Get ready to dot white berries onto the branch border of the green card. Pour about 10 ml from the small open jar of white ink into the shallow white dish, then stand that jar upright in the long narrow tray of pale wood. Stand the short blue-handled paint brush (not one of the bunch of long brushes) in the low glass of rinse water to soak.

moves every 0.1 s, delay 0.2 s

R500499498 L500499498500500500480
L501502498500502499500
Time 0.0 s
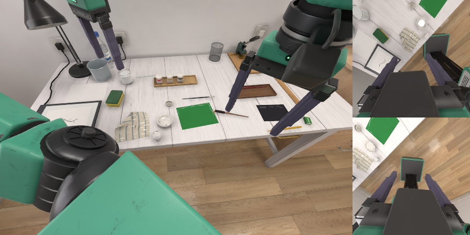C553 R537556292500600500578500438080e582511235 L454554339500600500578500438080e412522285

L501506498501505497500e498501495
R500500499 L503513498501510494500e496501489
L505521498501515491500e493507489
L507529498501520489500
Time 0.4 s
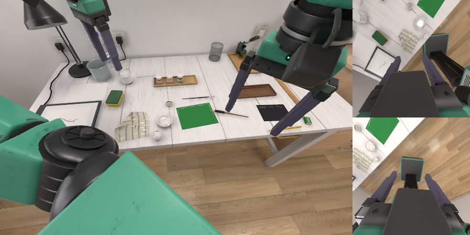C553 R537556292500600500578500438080e582511235 L455558339505600500573497431060e410523282

L508534498502523486500
L508537497502525485500
L509537496502526485500
L509535495502526485500e494519497
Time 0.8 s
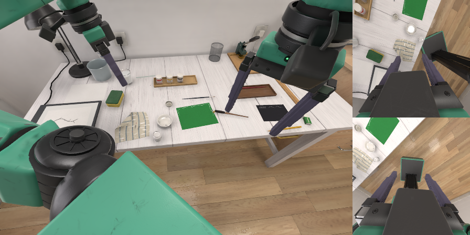C553 R537557292500600500578500438080e582511235 L458573339524597497544486411060e406530278

L508534495502526485500
L507535495502526485500
L506536493502526485500
L505536492503526485500
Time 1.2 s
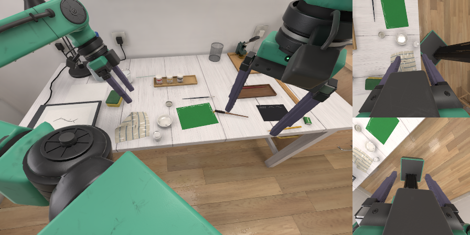C553 R537556292500600500578500438080e582511235 L462589337543589485502483402060e404537278

L505536493503526485500
L505535494502525486500
L506534495502524487500
L507532494502521488500
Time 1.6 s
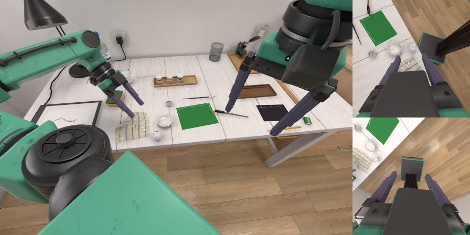C553 R537556292500600500578500438080e582511235 L464605335554578468461490408060e406542286

L508529492502516491500
L510525490502510494500
L512520489502505497500
L512514490
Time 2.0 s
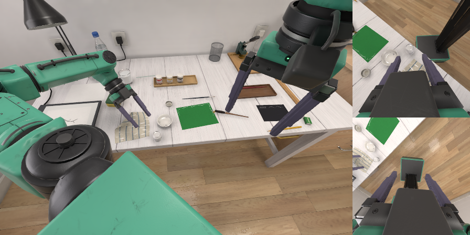C553 R537556292500600500578500438080e582511234 L468619331555570456439499421060e409546295

L509508492
L505504495
hold
L500500499500500500500
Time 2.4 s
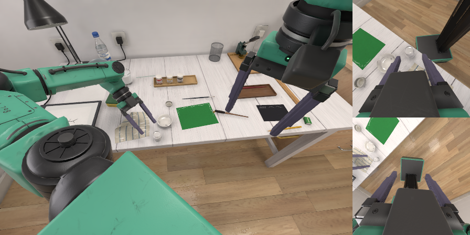C553 R537556292500600500578500438080e582511235 L472623329555571456438500422060e409546296

L500499499
hold
hold
hold
L500498498
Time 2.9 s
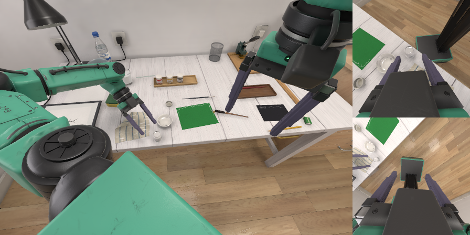C553 R537556292500600500578500438080e582511235 L472623329555570456438500422060e410546296

hold
hold
L501499498500500500487
L503501497
L505504496
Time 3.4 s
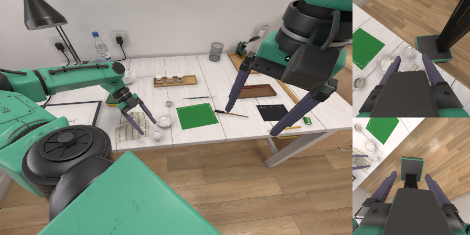C553 R537556292500600500578500438080e582511235 L472623328555571456438500422060e409546296

L509508494
L513512492
L516514491
L515513491
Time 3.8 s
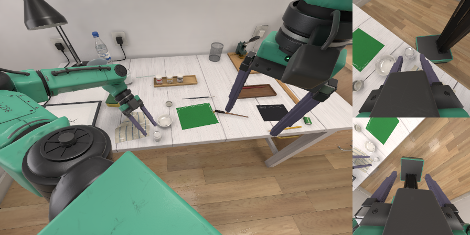C553 R537556292500600500578500438080e582511235 L475626327555570455438500422047e410547298

L512510492
L508507493
L504505495
L502503497
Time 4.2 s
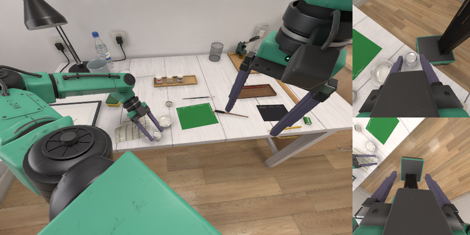C553 R537556292500600500578500438080e582511235 L481632323555570455437500422047e412548300

hold
hold
hold
L500499499500500500497
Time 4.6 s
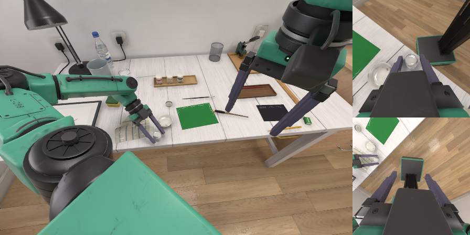C553 R537556292500600500578500438080e582511235 L482633323555570455438500422047e412548301

hold
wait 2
L500499498501500500497
hold
L500499499500500500497
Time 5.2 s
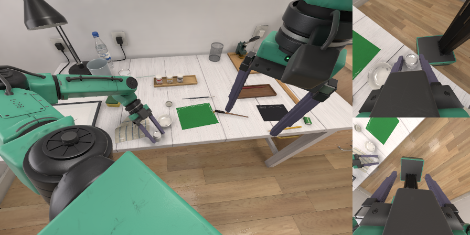C553 R537556292500600500578500438080e582511235 L482633323555571456438500422041e412548300

hold
L501499499500500500497
hold
L500499499500500500497
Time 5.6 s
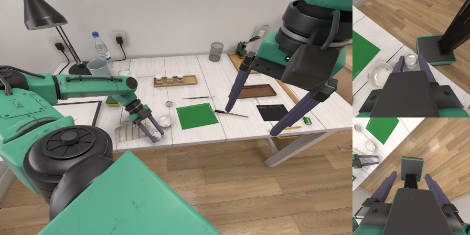C553 R537556292500600500578500438080e582511235 L482633323555570456438500422035e412548300

hold
L500499499500500500497
hold
hold
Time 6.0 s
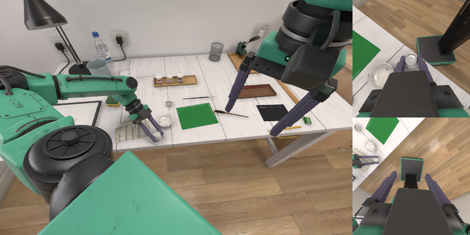C553 R537556292500600500578500438080e582511235 L482633323555570456438500422032e412548300

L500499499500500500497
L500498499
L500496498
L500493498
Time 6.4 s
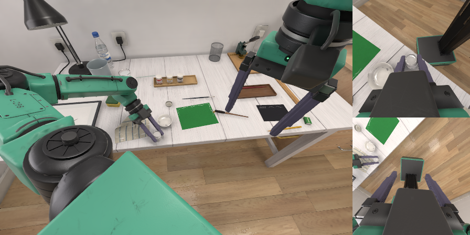C553 R537556292500600500578500438080e582511235 L482633323555570455438500422032e412548300

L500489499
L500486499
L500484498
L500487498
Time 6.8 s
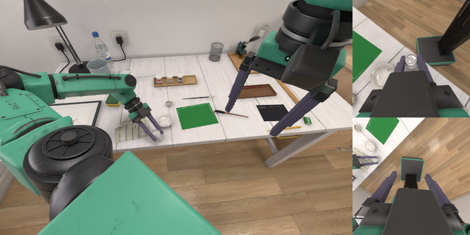C553 R537556292500600500578500438080e582511235 L482629323555570456438500422032e411547298

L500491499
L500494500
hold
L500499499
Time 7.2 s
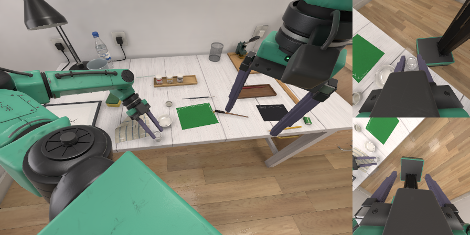C553 R537556292500600500578500438080e582511235 L482625323555570455438500422032e410546297

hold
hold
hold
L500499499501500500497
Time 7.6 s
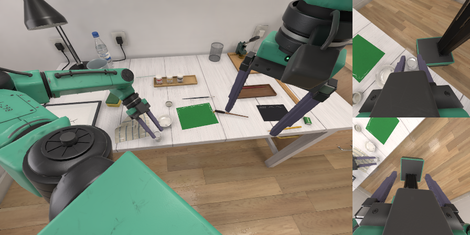C553 R537556292500600500578500438080e582511235 L482625323555570455438500422029e410546297

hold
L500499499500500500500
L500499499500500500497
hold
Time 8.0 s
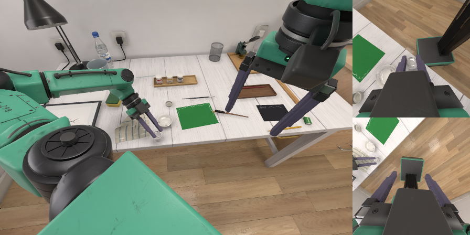C553 R537556292500600500578500438080e582511235 L482625323555571456438500422026e410546297

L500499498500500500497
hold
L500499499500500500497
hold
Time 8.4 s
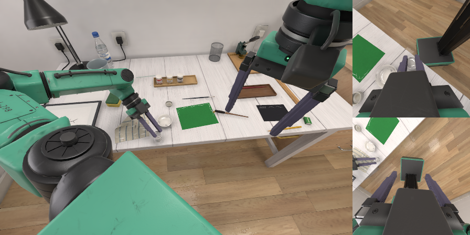C553 R537556292500600500578500438080e582511235 L482625323555570456438500422020e410546297

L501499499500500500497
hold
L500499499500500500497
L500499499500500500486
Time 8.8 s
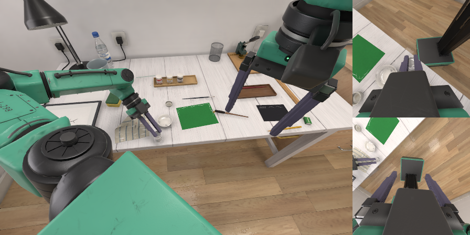C553 R537556292500600500578500438080e582511235 L482625323555570455438500422014e410546297

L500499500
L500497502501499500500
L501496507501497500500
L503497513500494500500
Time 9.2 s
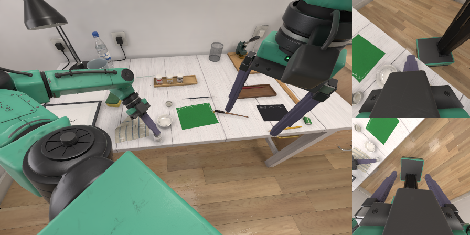C553 R537556292500600500578500438080e582511235 L482624323556570456438500422000e410546297

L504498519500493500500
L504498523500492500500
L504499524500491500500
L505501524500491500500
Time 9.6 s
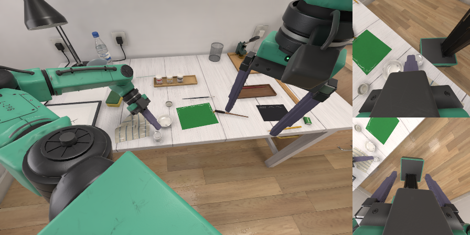C553 R537556292500600500578500438080e582511235 L483623332560570462446500416000e411547299

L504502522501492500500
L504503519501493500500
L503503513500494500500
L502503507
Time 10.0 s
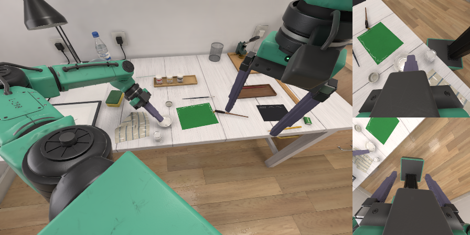C553 R537556292500600500578500438080e582511235 L485625342564570469457500410000e413548302

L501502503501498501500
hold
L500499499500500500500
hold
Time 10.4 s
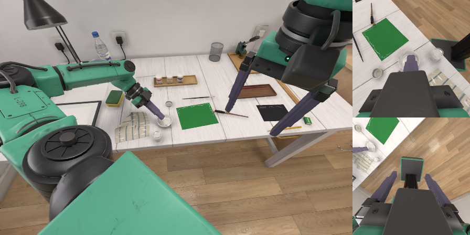C553 R537556292500600500578500438080e582511234 L485626344565571472460500408000e414549303

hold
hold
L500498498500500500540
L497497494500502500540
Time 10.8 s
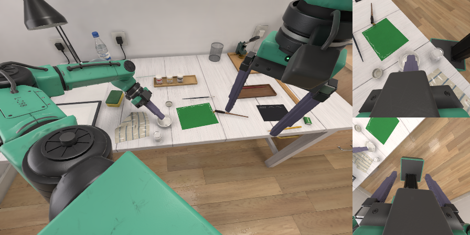C553 R537556292500600500578500438080e582511234 L485626344565571471460500409000e414549304

L493497490501504500540
L488496483501508500540
L483495476500511500521
L481495473500512500500e492499489
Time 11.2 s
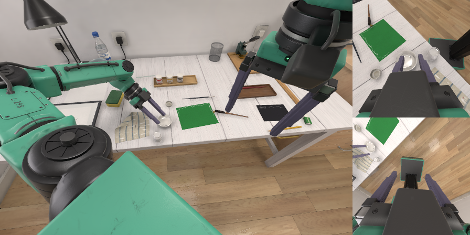C553 R537556292500600500578500438080e582511234 L482625340563571467454500411049e413548301

L482496473500512500500
L487497479500510500500
L492498486499507500500
L497498493
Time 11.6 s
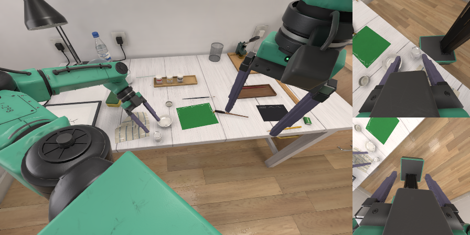C553 R537557292500600500578500438080e582511235 L475624330557571458440500420060e410547297

L499499497
hold
R500499498
L500499499500500500487
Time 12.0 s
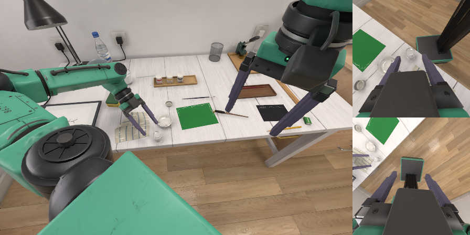C553 R537557292500600500578500438080e582511235 L474623328555570455438500422060e409547296

L502501498
L504504496
L507508493
L509512490
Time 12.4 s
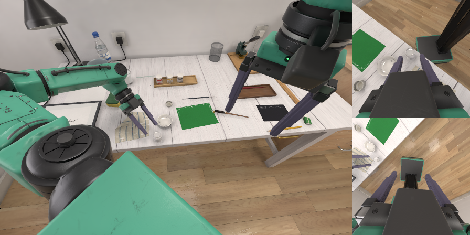C553 R537556292500600500578500438080e582511235 L475624327555570455438500422047e410547297

L511514489
L511514490
L510511491
L508507493
